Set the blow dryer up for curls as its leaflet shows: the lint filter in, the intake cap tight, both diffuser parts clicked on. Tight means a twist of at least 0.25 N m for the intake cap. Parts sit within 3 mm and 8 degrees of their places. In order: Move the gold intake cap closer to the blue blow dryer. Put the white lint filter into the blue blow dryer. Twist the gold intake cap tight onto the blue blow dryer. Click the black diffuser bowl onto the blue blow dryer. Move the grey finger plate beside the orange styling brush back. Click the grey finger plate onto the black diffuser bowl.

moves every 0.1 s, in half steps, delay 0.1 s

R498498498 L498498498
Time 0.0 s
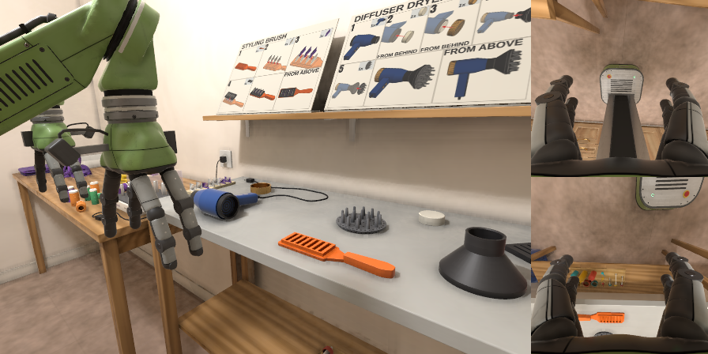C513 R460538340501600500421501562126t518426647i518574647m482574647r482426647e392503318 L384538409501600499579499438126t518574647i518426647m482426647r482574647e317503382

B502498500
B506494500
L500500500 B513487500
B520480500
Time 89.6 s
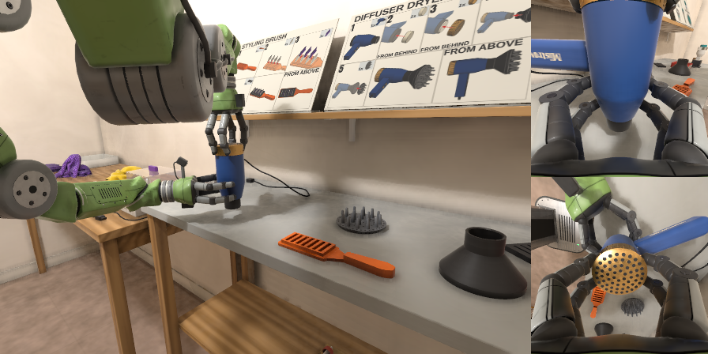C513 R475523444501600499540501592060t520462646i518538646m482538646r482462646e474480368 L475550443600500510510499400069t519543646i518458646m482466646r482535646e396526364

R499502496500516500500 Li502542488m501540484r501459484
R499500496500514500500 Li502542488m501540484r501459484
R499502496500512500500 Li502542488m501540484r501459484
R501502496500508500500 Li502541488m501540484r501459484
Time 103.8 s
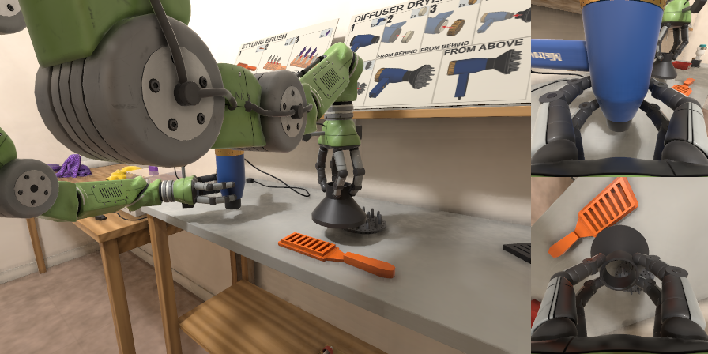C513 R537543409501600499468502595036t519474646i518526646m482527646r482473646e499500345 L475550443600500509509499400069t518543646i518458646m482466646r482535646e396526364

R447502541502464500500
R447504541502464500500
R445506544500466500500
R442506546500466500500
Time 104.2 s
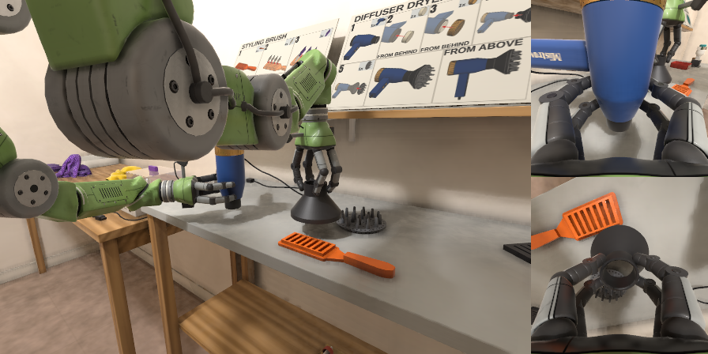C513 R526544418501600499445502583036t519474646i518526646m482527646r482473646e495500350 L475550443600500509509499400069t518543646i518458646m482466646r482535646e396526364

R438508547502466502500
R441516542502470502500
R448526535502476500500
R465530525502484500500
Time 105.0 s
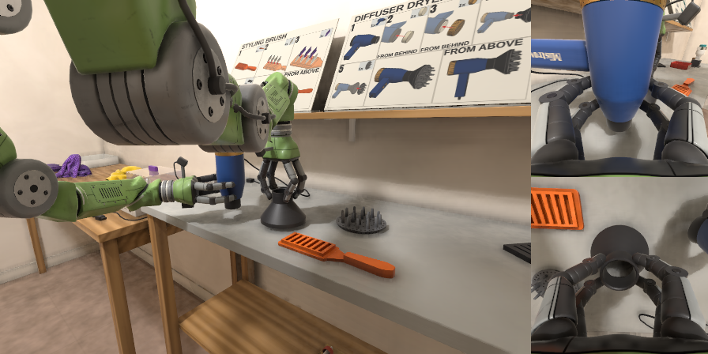C513 R508553432501600499422502562036t519474646i518526646m482527646r482473646e488502359 L475550443600500509509499400069t518543646i518458646m482466646r482535646e396526364

R500502498i501486496m501484495r501517495
R500500498i501486496m501484495r501517495
Ri501486496m501484495r501517495
Ri501486496m501484495r501517495
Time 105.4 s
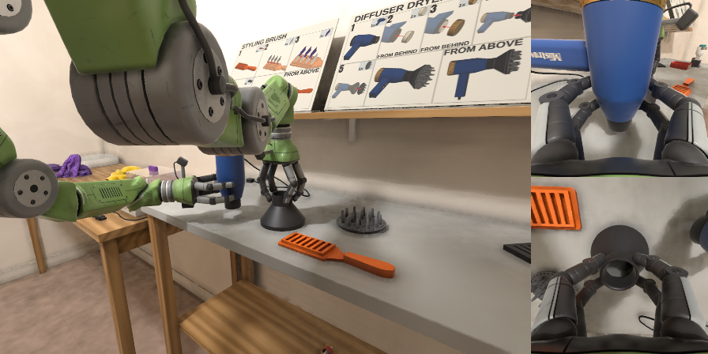C513 R508554432501600499422502562036t519474646i518526646m482527646r482473646e488503358 L475550443600500509509499400069t518543646i518458646m482466646r482535646e396526364

Ri501486496m501484495r501517495
Ri501486496m501484495r501517495
Ri501486496m501484495r501517495
R499498496i501486496m501484495r501517495
R501498494i502486496m501484495r501517495
Ri502486496m502484495r502517495
Ri502486496m502484495r502517495
Ri502486496m502484495r502517495
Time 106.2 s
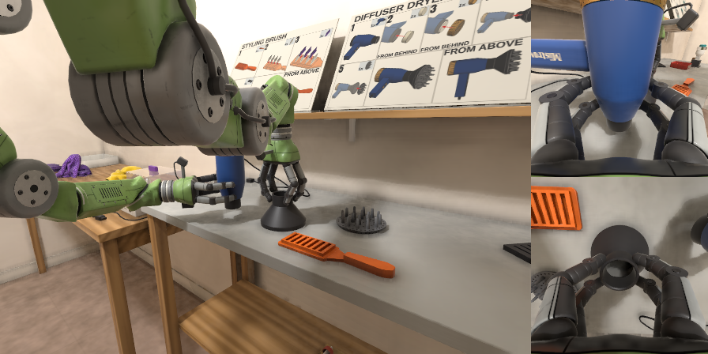C513 R508554432501600499422501562036t519474646i518526646m482527646r482473646e488503358 L475550443600500509509499400069t518543646i518458646m482466646r482535646e396526364

Ri502486496m502484495r502517495
Rt500505498i501493498m501492498r501509498 L500496498
R499498496500498500500t500499500i500499500m500499500r500501500 L500492498
R499500496i500501500m500501500r500499500 L500488498
R499500496500500500500t500499500i500501500m500501500r500499500 L499486496
R500496498t500498500i500502500m500502500r500498500 L499484496
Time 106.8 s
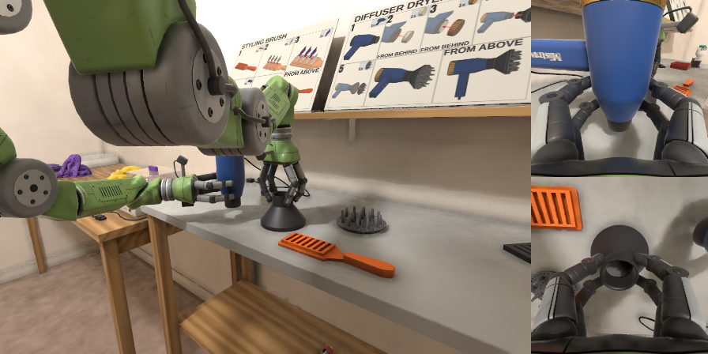C513 R508554432501600499421502561039t519472646i518527647m482529647r482471647e488503358 L475549443600500509509499400069t518543646i518458646m482466646r482535646e396526364

R500494498t500497500i500502500m500502500r500498500 L500478498
R501488496t500491500i500509500m500508500r500491500 L500476498
R501478494t500487500i500514500m500513500r500487500 L500476498
R503462492t500484500i500517500m500517500r500483500 L501476496
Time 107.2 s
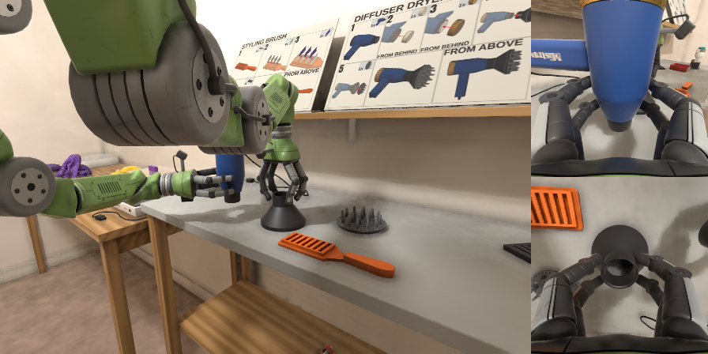C513 R508553432501600499421502562051t519466647i518533647m482534647r482465647e488503358 L475545443600500509509499400069t518543646i518458646m482466646r482535646e396525363

R509448489t500483500i500518500m500518500r500482500 L505476495
R520446483t500484500i500517500m500517500r500484500 L509476493
R535454475502500500500m500511500 L513470490
R549462471504500497500 L521468489
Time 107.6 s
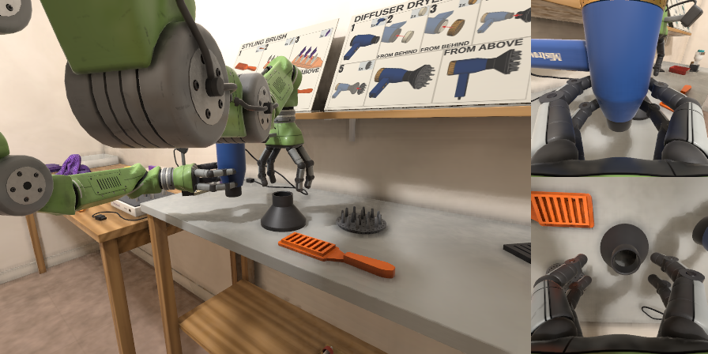C513 R510544430502600500421501562089t519447647i518552647m482553647r482447647e489499358 L476541443600500509509499400069t518543646i518458646m482466646r482535646e395524363

R556470468504500497500 L529472488
R562476467504500497500 L536478485
R564482467503500495500 L540484482
R562486467503500495500 L540486482500498500500
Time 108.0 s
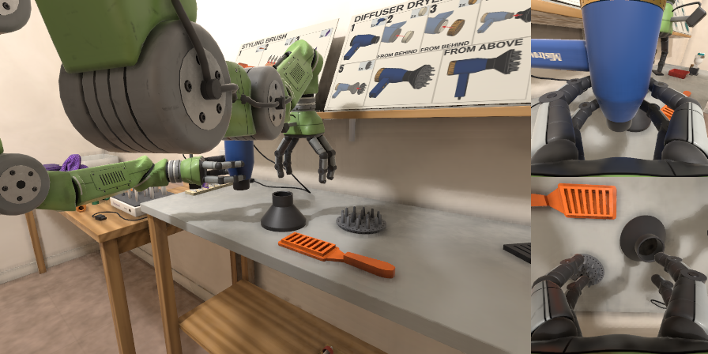C513 R522538424503600503421501562099t519442647i518558647m482558647r482442647e494497354 L482536441600500509509499400069t518543646i518458646m482466646r482535646e395523362

R562488467503500495500 L540490482
R558490468503498495500 L540492482
R553494471504498497500 L540494484
R543496476504500497500 L540496484
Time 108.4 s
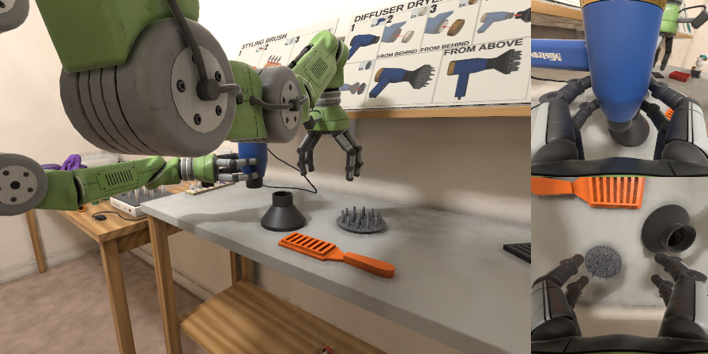C513 R537535417506600506421501561100t519442647i518558647m482558647r482442647e498498350 L492534437600500510510499400069t518543646i518458646m482466646r482535646e394523362

R532496480 L540498482
R518496485502500498500 L538500483
L538504485
L534506485
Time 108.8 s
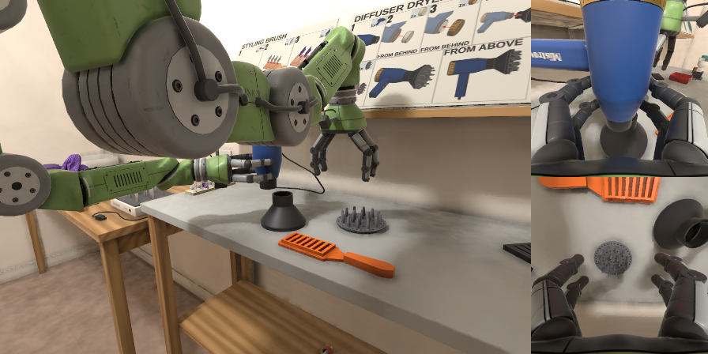C513 R543535414507599508421501561100t519442647i518558647m482558647r482442647e501499348 L500535435600500510510499400069t518543646i518458646m482466646r482535646e395523363

L530506486
L527506488
L521506491
L511502494
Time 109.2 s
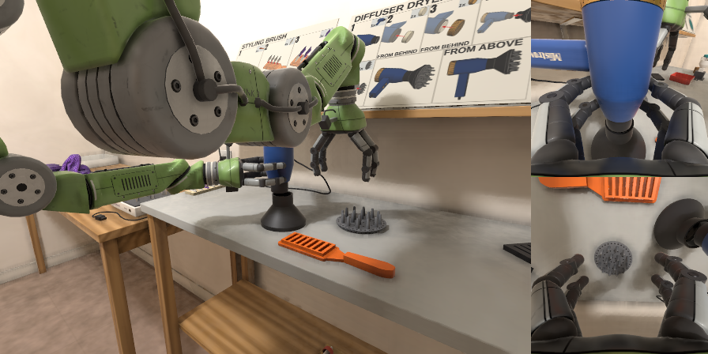C513 R543535414507599508421501561100t519442647i518558647m482558647r482442647e501499348 L508537432600500510510499400069t518543646i518458646m482466646r482535646e396524365

L503500495
hold
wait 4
R498498500 L498496498
hold
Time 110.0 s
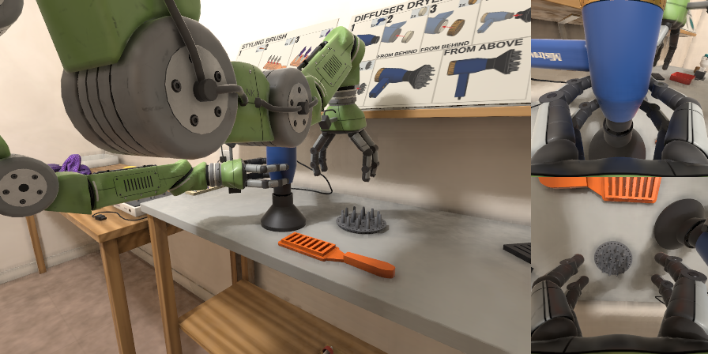C513 R543535414507599508421501561100t519442647i518558647m482558647r482442647e501499348 L509537432600500510510499400069t518543646i518458646m482466646r482535646e397525366

hold
L498496498
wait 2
L500498500
L500500502
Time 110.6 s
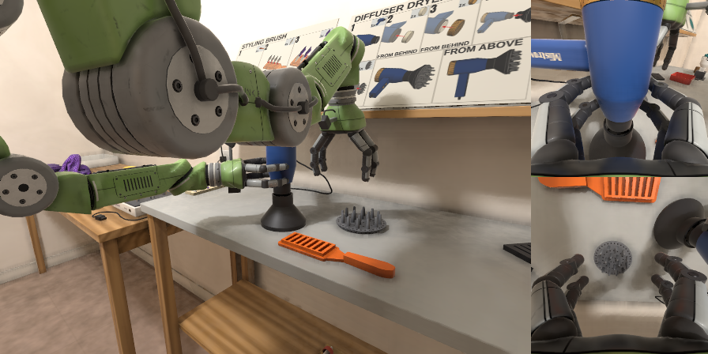C513 R543535415507599508421501561100t519442647i518558647m482558647r482442647e501499348 L508537432600500510510499401069t518543646i518458646m482466646r482535646e397524366

L500502500
L498502498t501472494i499541488m499540485r499459485
L498504498i499541488m499540485r499459485
L498504498i499541488m499540485r499459485
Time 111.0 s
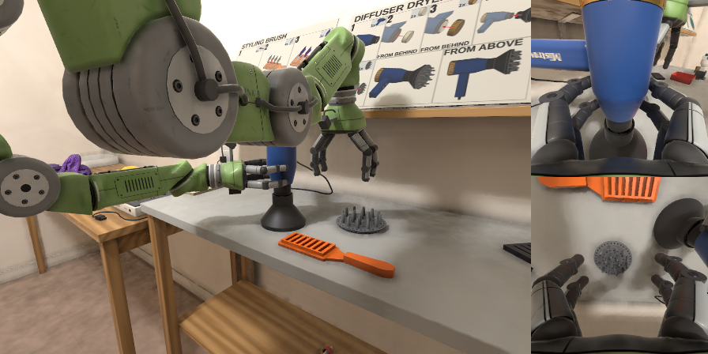C513 R543535415507599508421501561100t519442647i518558647m482558647r482442647e501499348 L509538432600500510510499401069t519543646i518458646m482467646r482535646e397525366

L499504496i499542488m499540485r499459485
L499504496i499542488m499540485r499459485
L498506498
L498506498
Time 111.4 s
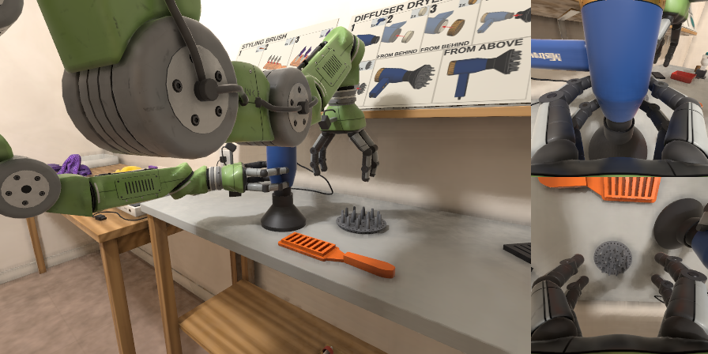C513 R543535415507599508421501561100t519442647i518558647m482558647r482442647e501499348 L509540432600500510510499400069t519543646i518458646m482467646r482535646e397525367

L500508498
L500508498
L498506498
L498504498
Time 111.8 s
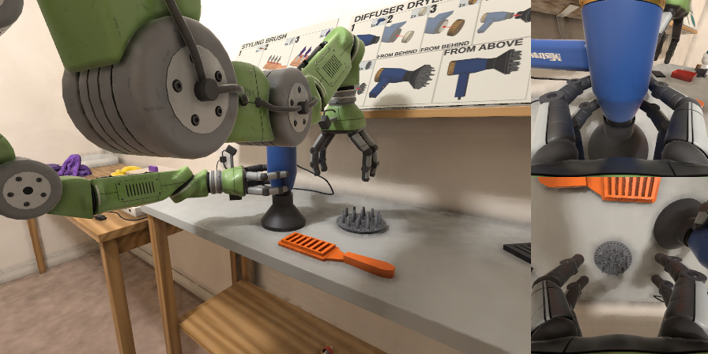C513 R543535415507599508421501561100t519442647i518558647m482558647r482442647e501499348 L509542432600500510510499400069t519543646i518458646m482467646r482535646e398526367

L500504498
L500504498
L500504498
L498502498
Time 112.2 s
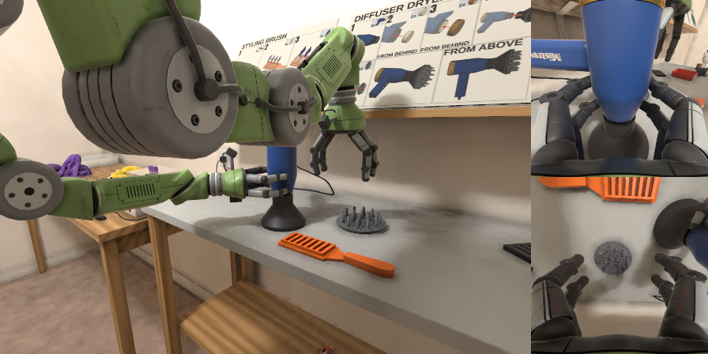C513 R543535415507599508421501561100t519442647i518558647m482558647r482442647e501499348 L509544432600500510510499400069t519543646i518458646m482467646r482535646e398526367

L498502498
L500502498
hold
L500500498
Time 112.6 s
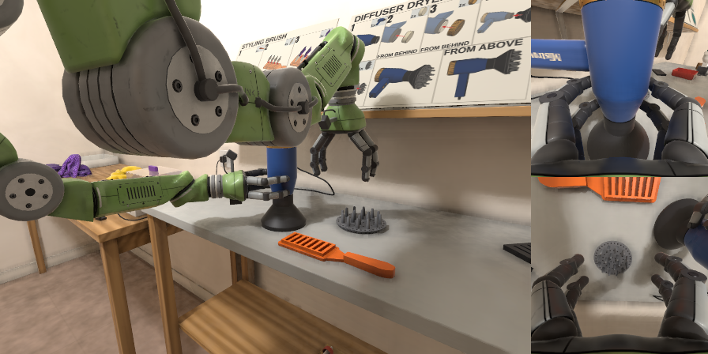C513 R543535415507599508421501561100t519442647i518558647m482558647r482442647e501499348 L509545432600500510510499401069t519543646i518458646m482467646r482535646e398527367

L500502498
L498502498
L498504498
hold
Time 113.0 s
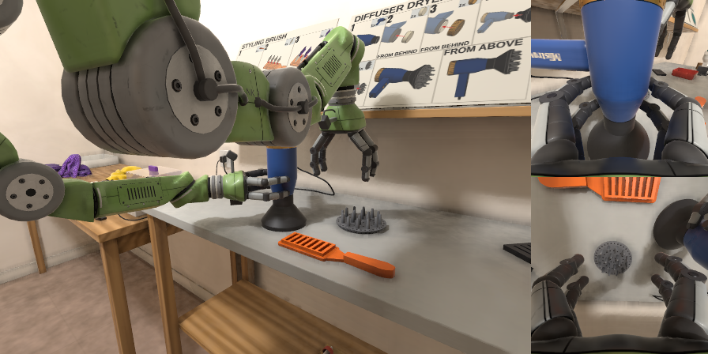C513 R543535415507599508421501561100t519442647i518558647m482558647r482442647e501499348 L509545432600500510510499400069t519543646i518458646m482467646r482535646e398527368

L500504500
hold
hold
hold
R502500500 L496486499
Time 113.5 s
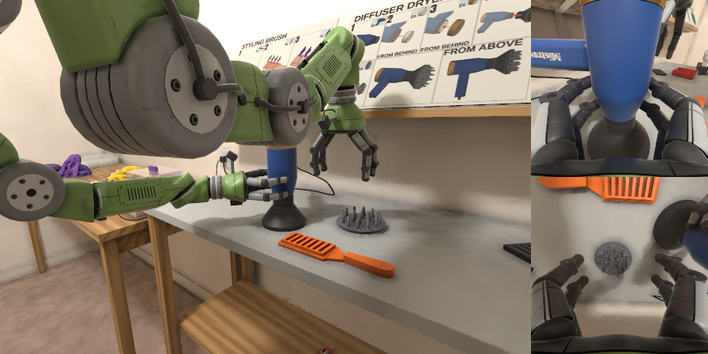C513 R543535414507599508421501561100t519442647i518558647m482558647r482442647e501499348 L509546432600500510510499400069t519543646i518458646m482467646r482535646e398527368

R504502499502498500500 L490470497
R504504499502496498500 L480452499503502506500
R504504499502496498500 L467446498506504513500
R504502497502496498500 L466456499509504521500
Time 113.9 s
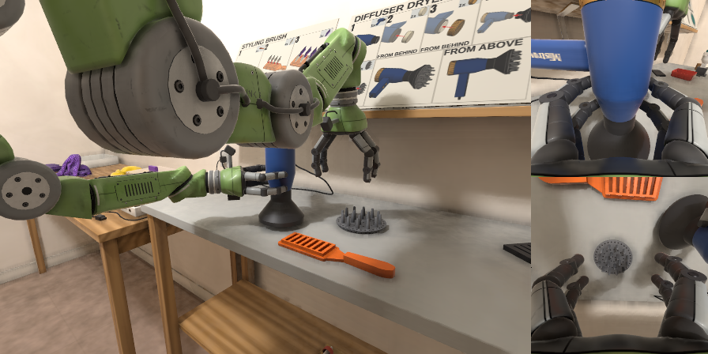C513 R544536415507599508420501560100t519442647i518558647m482558647r482442647e501500348 L507541432600502509509499400069t519543646i518458646m482467646r482535646e397525366

R506500497502496500500 L470472500512506527500
R506504501502496500500 L474482503514508530500
R508506503502494500500 L478488503514508532500
R508506503502494498500 L482490502514506532500
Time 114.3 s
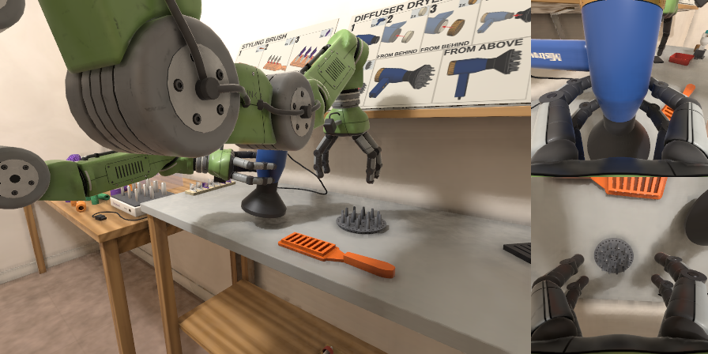C513 R545536415508599509418501558100t519442647i518558647m482558647r482442647e502500348 L501536432598518506505507400069t519543646i518458646m482467646r482535646e395520364

R508504501502496498500 L482490500513506533500
R506504501504496497500 L482488500513508533500
R506502501504494497500 L482490502514508532500
R506504499 L482490504516508532500
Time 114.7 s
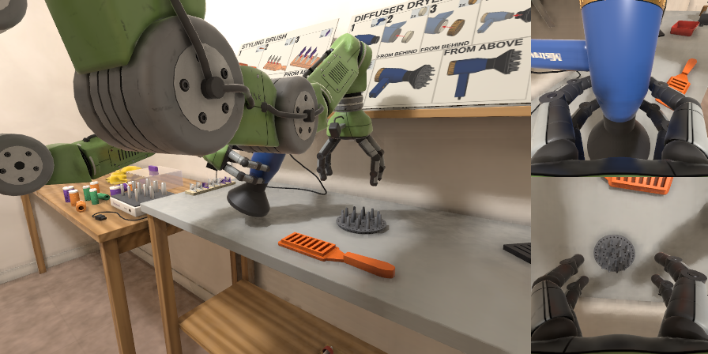C513 R547538416508599511416501555100t519442647i518558647m482558647r482442647e503502348 L497535433591541504497516401069t519543646i518458646m482467646r482535646e397515366

R508504501502496500500 L482490504514506530500
R508506501502496500500 L482492504514506530500
R508508499502494498500 L482494502516508530500
R506508501504494497500 L482494504518508530500
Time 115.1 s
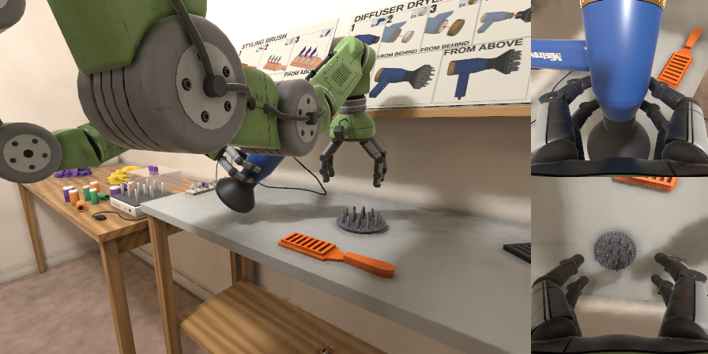C513 R549539417508599513414501552100t519442647i518558647m482558647r482442647e504502348 L493535434579561505488524404069t519543646i518458646m482467646r482535646e399511369

R506506501 L483494506518508530500
R506508501502496500500 L483494506518510530500
R508510501502494498500 L481496509518510528500
R508510501502494498500 L479500509518510528500
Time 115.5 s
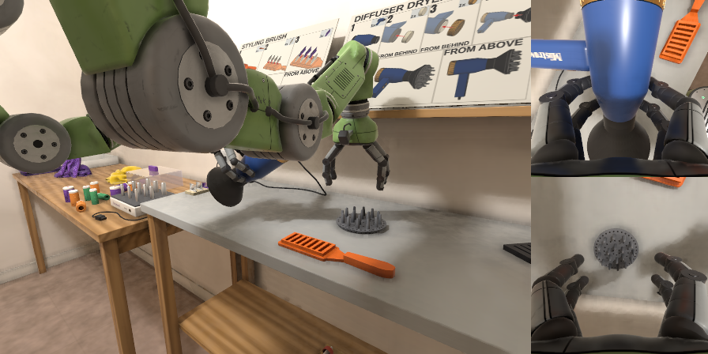C513 R551541418509599514413501549100t519442647i518558647m482558647r482442647e505504348 L489535436564576509475532408069t519543646i518458646m482467646r482535646e402508372

R506508503 L479498507520510528500
R506506501502496500500 L480498505520510528500
R506508499 L481500507520510526500
R506508499502498498500 L483498508522510525500
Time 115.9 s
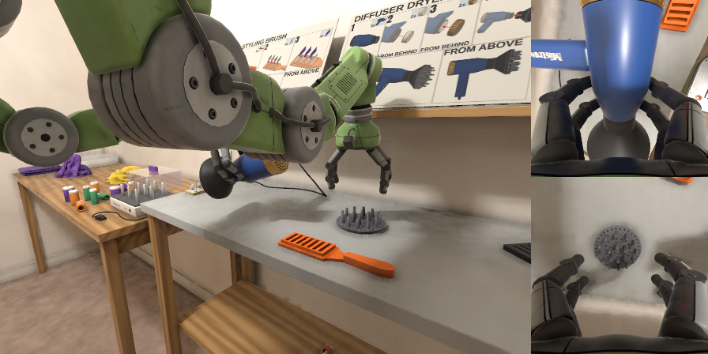C513 R553544419509598516411501545100t519442647i518558647m482558647r482442647e506505349 L484536438545588517459537416069t519543646i518458646m482467646r482535646e405506374

R506510501502498498500 L483498508524508525500
R504510501 L485498508524506525500
R504510501502498500500 L485498508524506525500
R502510502 L487496506525506523500
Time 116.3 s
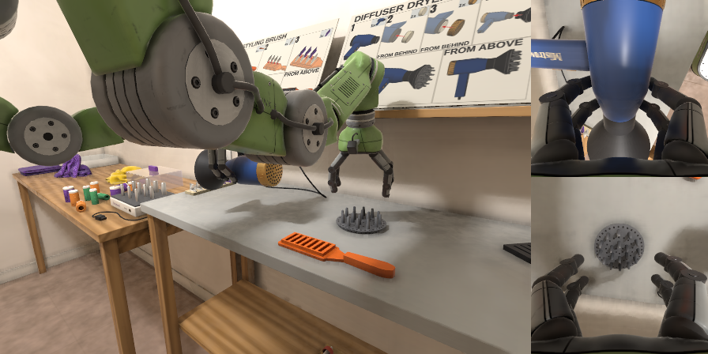C513 R555546419509598517410501544100t519442647i518558647m482558647r482442647e506505349 L480537441528591529447540426069t519543646i518458646m482467646r482535646e407506374

R500510502 L487494506527508521500
R500510502 L489492506529508518500
R500510502 L489494506529508518500
R502510502 L491496505529508518500
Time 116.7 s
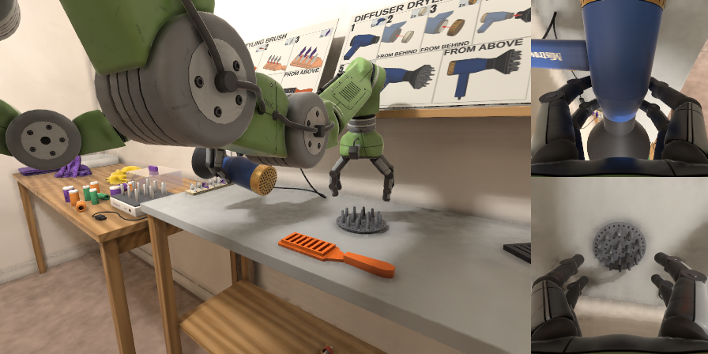C513 R555549420509598517410501543100t519442647i518558647m482558647r482442647e506506349 L478536443517589543437543435069t519543646i518458646m482467646r482535646e407507373

R500512502 L493496507529508518500
R500514502 L493496505529508518500
R498514502 L493494505529508518500
R498510502 L492496503529510518500
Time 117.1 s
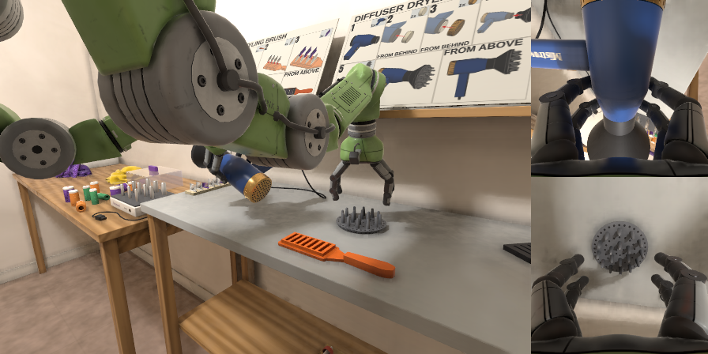C513 R556552421509598517410501543100t519442647i518558647m482558647r482442647e507507349 L476536446506578562426545451069t519543646i518458646m482467646r482535646e407511371

R498510502 L492496503529510518500
R498512502 L494498501529508518500
R498512502 L496500501527508519500
R500512502 L496502499527508519500
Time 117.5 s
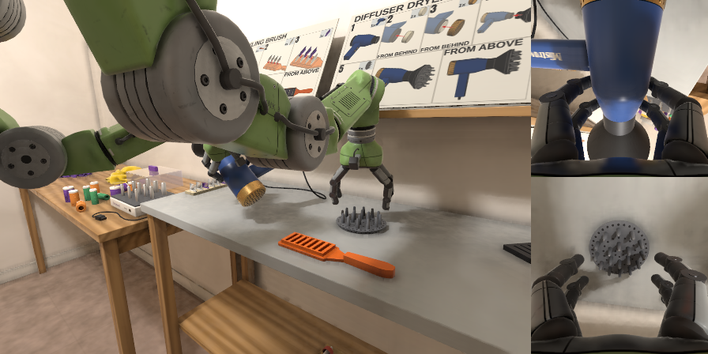C513 R556555422509598517410501543100t519442647i518558647m482558647r482442647e507507350 L474535448500564577416542465069t519543646i518458646m482467646r482535646e405514369

R500512500 L496502499529508518500
R500512498 L498504500529510520500
R500510500 L496506503527510521500
R500510500 L494508501527510519500
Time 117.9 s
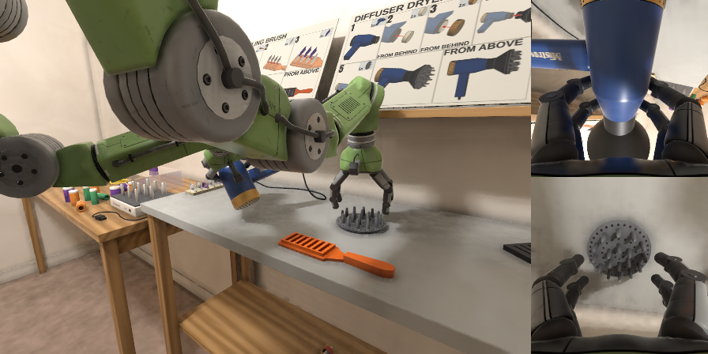C513 R556558422509598517410501543100t519442647i518558647m482558647r482442647e507508350 L474536449497547588409534479069t519543646i518458646m482467646r482535646e403517367

R498512498 L494510499529510518500
R498514498 L496510501529510520500
R500514500 L496508503527508521500t499472494i501541488m501540485r501459485
R500514500 L496510501527510521500i501541488m501540485r501459485
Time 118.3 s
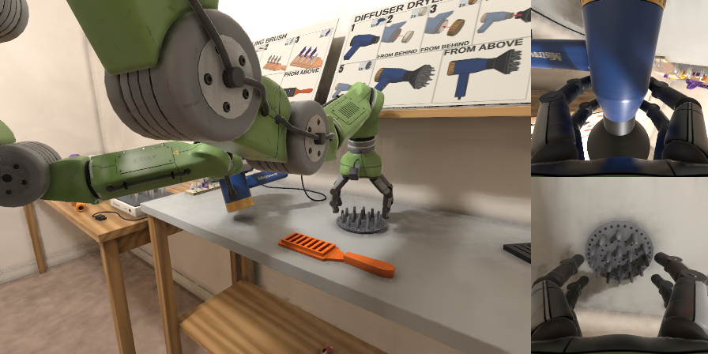C513 R556560423509598517410501543100t519442647i518558647m482558647r482442647e507509350 L473538449498530595404525490069t519543646i518458646m482467646r482535646e400520366

R500514498 L498512500527510519500i501541488m501540485r501459485
R500510498 L500512500524510517500i501541488m501540485r501459485
R498506498 L500508500522508515500i501541488m501540485r501459485
R498504498 L498506498518506512500i501541488m501540485r501460485
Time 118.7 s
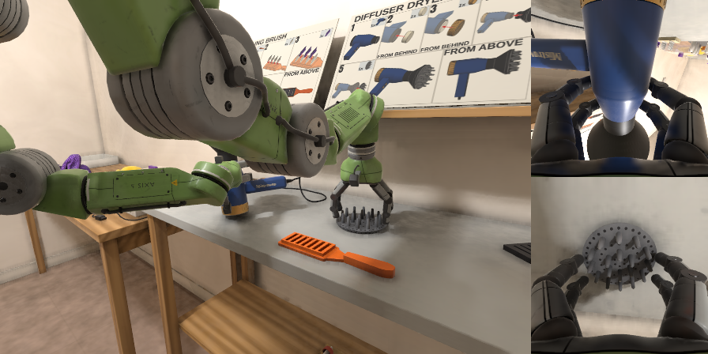C513 R557564423509598517410501543100t519442647i518558647m482558647r482442647e507509350 L474540450502509600400509501069t518543646i518458646m482466646r482535646e398523365

R498504498 L498504498513504508500i501541488m501540485r501460485
Li501541488m501540485r501460485
Li501541488m501540485r501459485
L500496498500502500500i501541488m501540485r501459485
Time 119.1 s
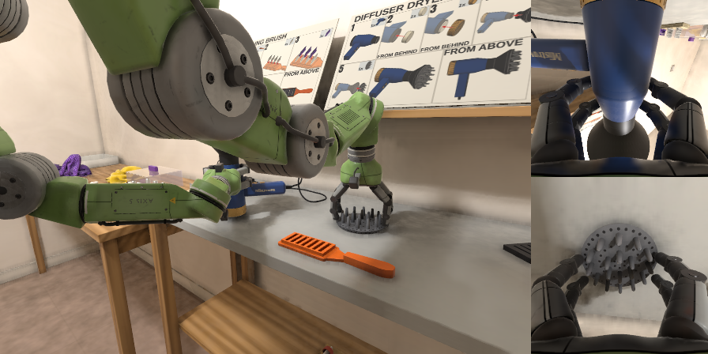C513 R557565423509598517410501543100t519442647i518558647m482558647r482442647e507510350 L474542450505500600400501505069t518543646i518458646m482466646r482535646e398524365

Li501541488m501540485r501460485
L497496496i501541488m501540485r501460485
Rt500504500i500498500m500498500r500502500 Li501541488m501540485r501460485
Rt500510500i500492500m500493500r500507500 L498498498i501541488m501540485r501459485
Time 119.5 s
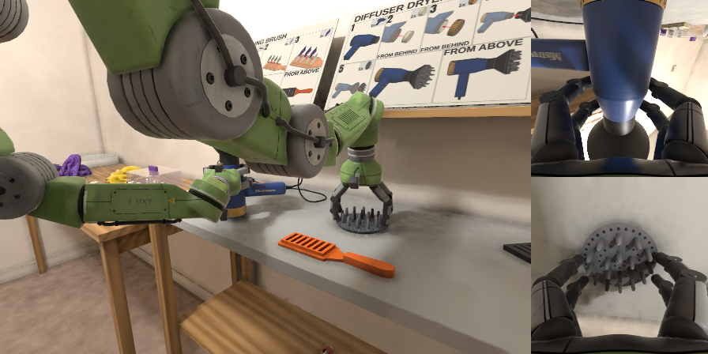C513 R557565423509598517410501543100t519442647i518558647m482558647r482442647e507510350 L474541450506500600400501506069t518543646i518458646m482466646r482535646e397524365

Rt500512500i500489500m500489500r500511500 L498500500i501541488m501540485r501459485
Ri500489500m500489500r500511500 L498502500i501541488m501540485r501460485
Rt500505500i500490500m500489500r500511500 L498500498i501541487m501540484r501460485
Rt500492500i500499500m500499500r500501500 L498500498i501541487m501540484r501460485
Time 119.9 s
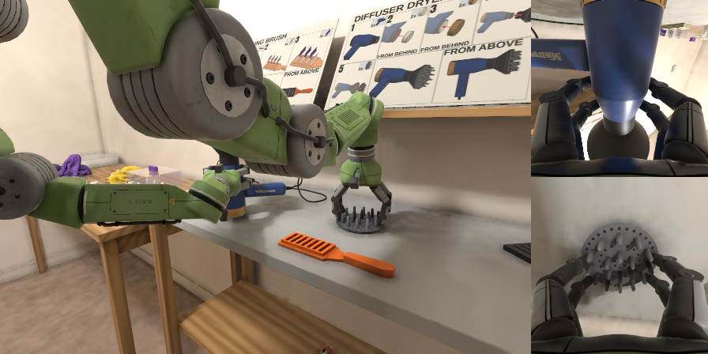C513 R557565423509598517410501543079t519453647i518548647m482549647r482451647e507510350 L474542451506500600400501506069t518543646i518458646m482466646r482535646e397524365

Rt500504500i500484499m500484499r500517499 L497500496i501541488m501540485r501459485
Rt500518499i500467495m500467495r500534495 L498500498i501541488m501540485r501459485
Rt500528496i500457489m500456489r500546489 L498500498i501541488m501540485r501459485
Ri500460489 Li501541488m501540485r501460485
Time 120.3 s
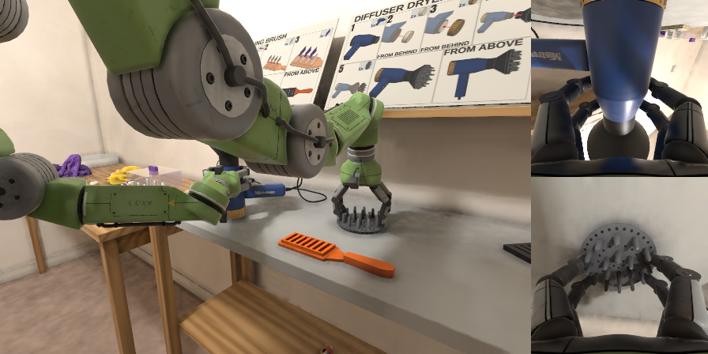C513 R557565423509598517410501543075t519452647i518543647m482546647r482451647e507510350 L473543450506500600400501506069t518543646i518458646m482466646r482535646e397525365

Ri500476493m500454488r500545488 Li501541488m501540485r501459485
Rt500505500i500487497m500465494r500536494 L500498498i501541488m501540485r501459485
Rt500492502i500499501m500477498r500527497 Li501541488m501540485r501459485
Rt500487502i500506502m500485499r500519499 Li501541488m501540485r501459485
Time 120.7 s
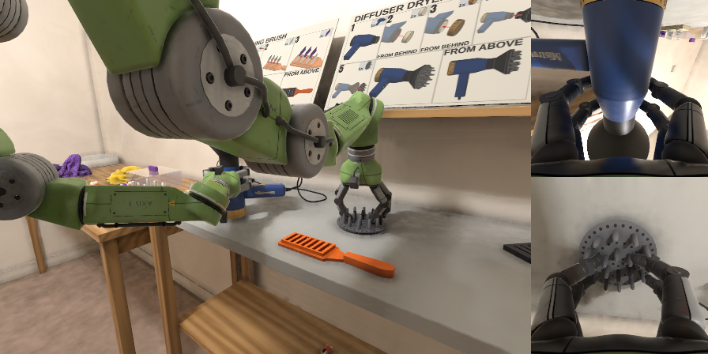C513 R557565423509598517410501543037t518471645i518524644m482545646r482451647e507510350 L474543451506500600400501506069t518543646i518458646m482466646r482535646e398525365

Rt500485502i500511502m500491500r500515500 Li501541488m501540485r501459485
R498498498t500483501i500515501m500497500r500510500 Li501541488m501540485r501460485
R493488493t500483500i500517501m500501500r500507500 Li501541488m501540485r501459485
R488476485t500483500i500518501m500502500r500505500 Li501541488m501540485r501459485
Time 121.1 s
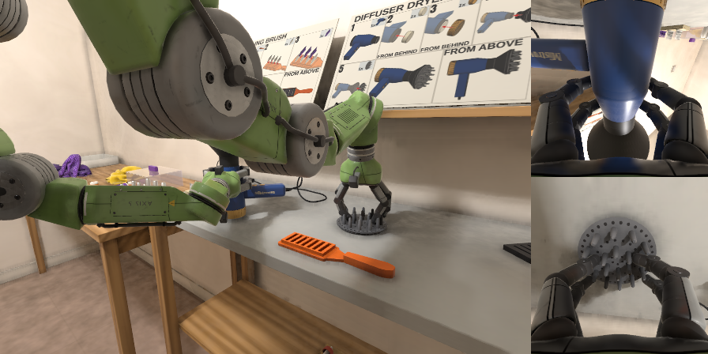C513 R557565423509598517410501543044t518466647i518526645m482543647r482451647e507509350 L474543451506500600400501506069t518543646i518458646m482466646r482535646e398525365

R479458479t500499500m500495500r500507500 Li501541488m501540485r501459485
R470450472t500506500i500511501m500491500r500506500 Li501541488m501540485r501459485
R462446471500496500500t500509500m500489500r500503500 Li501541488m501540485r501459485
R454446474498494500500t500508499i500509500m500486500 Li501541488m501540485r501459485
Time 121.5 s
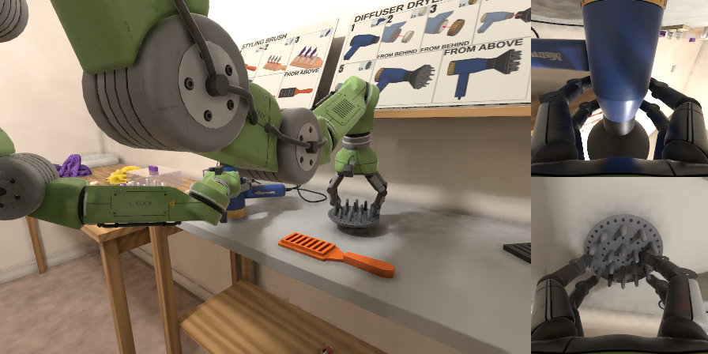C513 R552556418510598518410501543069t519454647i518539647m482550647r482459647e504511346 L474543451506500600400501506069t518543646i518458646m482466646r482535646e398525365

R449446479498494500500t500508499m500484499 Li501541488m501540485r501459485
R443448482498494500500t499509499i500508500m500482499 Li501541488m501540485r501459485
R442450486498492502500m500480499 Li501541488m501540485r501459485
R442450492498490502500t499509500m500478499 Li501541488m501540485r501459485
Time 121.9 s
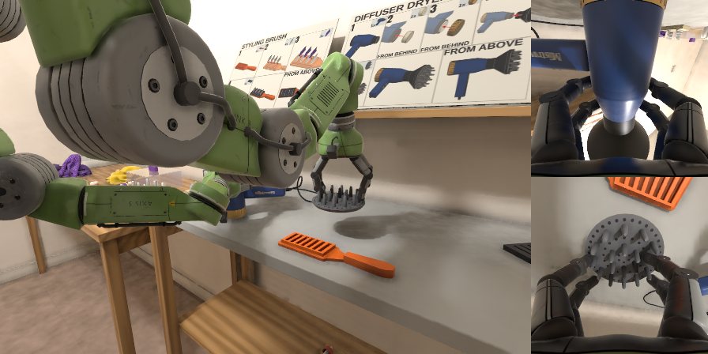C513 R542547414510598518408502540068t519456646i518540647m482551647r482459647e498511342 L474543451506500600400501506069t518543646i518458646m482466646r482535646e398525365

R447446499498492502500t499510499i500508500m500476498 Li501541488m501540485r501459485
R452440504500492502500m500475498 Li501541488m501540485r501459485
R455436510500492502500t499510499m500473497 Li501541488m501540485r501459485
R455436514498492500500t500511499m500471497 Li501541488m501540485r501459485
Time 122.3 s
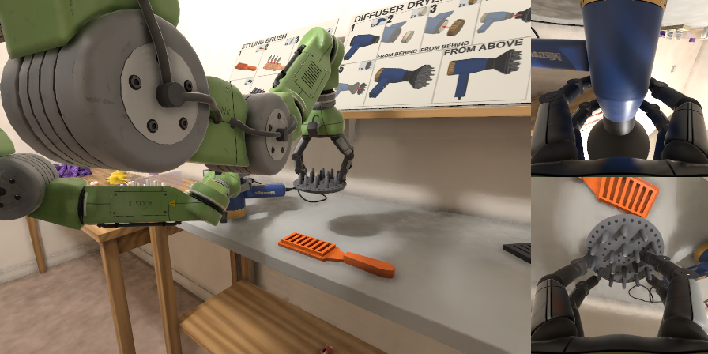C513 R530534414508598519406501533068t518457647i518540647m482550647r482459647e494506341 L474543451506500600400501506069t518543646i518458646m482466646r482535646e398525365

R454436516498492500500m500470496e488446514 Li501541488m501540485r501459485e502502500
R452438517500492502500t500512499m500468496
R454440518500492502500t499512499i500509499m500467495
R456442520500492500500t499513499m500466494
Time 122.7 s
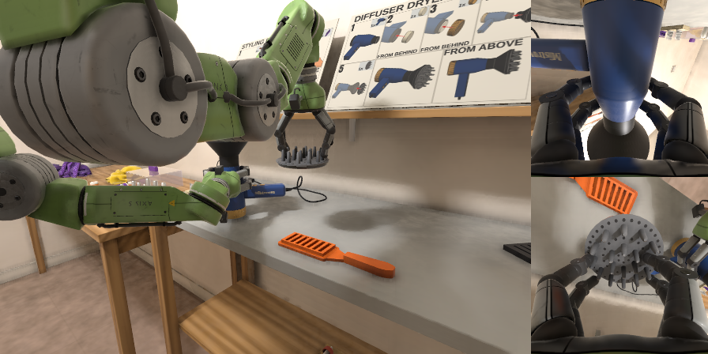C513 R521521418506598519404501528067t519457647i518539647m482549646r482459647e491496343 L474543451506500600400501506069t518543646i518458646m482466646r482535646e398525365

R455444524500494500500i500510499m500465494
R449452527500492500500i500513500m500465494
R445458530500492500500m500466493
R444466530500492500500t499495501i500506500m500496500
